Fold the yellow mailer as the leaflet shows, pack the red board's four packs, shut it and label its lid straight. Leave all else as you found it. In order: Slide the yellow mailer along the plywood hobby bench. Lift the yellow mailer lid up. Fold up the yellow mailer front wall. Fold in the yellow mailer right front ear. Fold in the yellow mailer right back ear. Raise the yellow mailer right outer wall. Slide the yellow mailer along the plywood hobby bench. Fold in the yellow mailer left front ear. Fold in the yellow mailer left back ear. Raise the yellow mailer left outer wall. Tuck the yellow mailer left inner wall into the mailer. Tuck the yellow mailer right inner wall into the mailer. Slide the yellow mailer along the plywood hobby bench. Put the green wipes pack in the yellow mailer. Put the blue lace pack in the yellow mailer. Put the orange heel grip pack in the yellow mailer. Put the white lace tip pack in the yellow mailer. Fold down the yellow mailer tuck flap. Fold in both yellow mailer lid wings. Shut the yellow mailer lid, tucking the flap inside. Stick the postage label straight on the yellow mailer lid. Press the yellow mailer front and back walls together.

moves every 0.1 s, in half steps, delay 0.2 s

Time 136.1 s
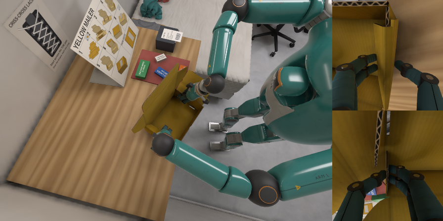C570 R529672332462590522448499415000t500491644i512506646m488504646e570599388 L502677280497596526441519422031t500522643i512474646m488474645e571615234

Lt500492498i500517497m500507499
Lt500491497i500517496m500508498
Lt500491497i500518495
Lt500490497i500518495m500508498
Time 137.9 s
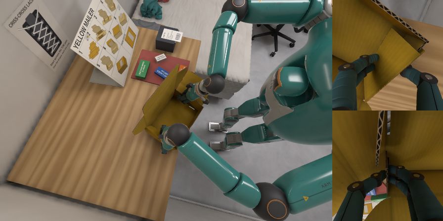C570 R529672332462590522448499414000t500492644i512506646m488505646e570599388 L505673277483598507495506400034t500522643i512475647m488466647e574613226

L511498488499460494500t500516502i500490500m500500499
L511498488500460493500t500510501i500492500m500500499
L513498490501460490500t500506500i500492499m500499499
L510498494503460489500t500513500i500485500m500491500
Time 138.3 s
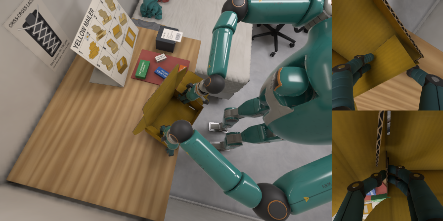C570 R528672332462590522448499414000t500492644i512506646m488505646e570599388 L508672275485599501523504403062t500539645i512464647m488456646e574613226

L509498499504462491500t500519500i500479500m500484500
L507496507505462490500i500487500m500488500
L506498513507460489500t500503500i500496499m500494500
L507498515505462490500t500502500i500500499m500497500
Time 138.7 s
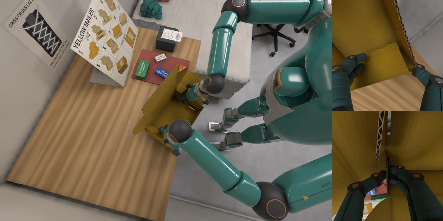C570 R528672332462590522448499414000t500492644i512506646m488505646e570599388 L511671274492600500549504413094t500555646i512446647m488442646e574614227

L506500517506464491500i500498500m500497500
L503502517509464492500t500499500i500501500m500498500
L500504512507472496500t500497500m500506501
L495504508503486498500t500496500i500503500m500507501
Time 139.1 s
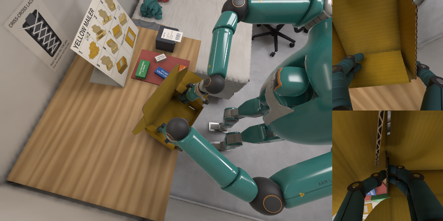C570 R528672332462590522448499414000t500492644i512506646m488505646e570599388 L513671278499600504571504430101t500559646i512444647m488437646e573615230

L493502507503494501500t500500499i500501500m500507501
L493502507504496502500t500493501i500506501
L493504504t500485502i500511501m500511502
Lt500480501i500514501m500513502
